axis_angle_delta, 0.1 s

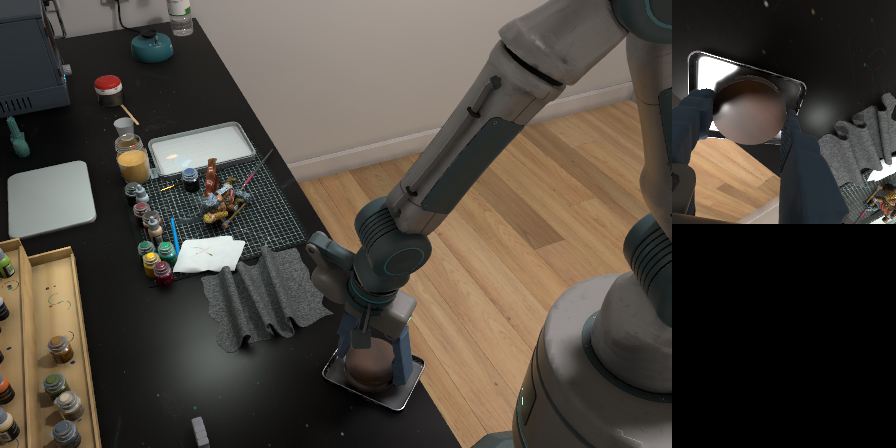R 433 152 33, 21 -2 -98, 97 -10 21, 77. Camera 244 672 760, 28 -70 -66, -93 -38 0

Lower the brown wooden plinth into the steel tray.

position: 0.0 0.0 -0.2; gripper: 6.8
